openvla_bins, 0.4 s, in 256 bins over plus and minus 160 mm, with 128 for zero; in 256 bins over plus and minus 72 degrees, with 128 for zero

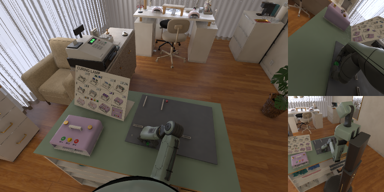R 22 291 846, 0 70 72, -89 -32 31, 7, tips 22 36 129, 24 72 130, 8 52 90, -13 48 80. Base. Camera 816, 0 -70 -72

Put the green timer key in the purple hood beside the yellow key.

128 125 125 128 128 128 7 128 129 127 129 126 126 128 128 126 128 128 126 128 128 128
